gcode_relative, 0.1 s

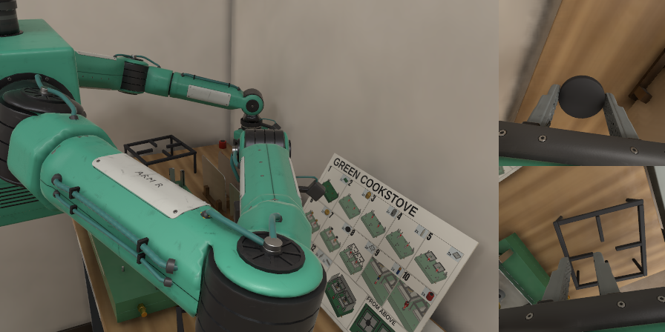R 391 -313 212, 0 0 -100, -35 -94 0, 30. L 726 314 73, 0 0 -100, -97 -26 0, 57. Base. Camera 32 -901 717, 45 79 -42, 87 -48 3

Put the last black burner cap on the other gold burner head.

T2 G91 G1 X-0.3 Y-0.1 Z19.1 A0.0 B0.0 C0.0 S46.9
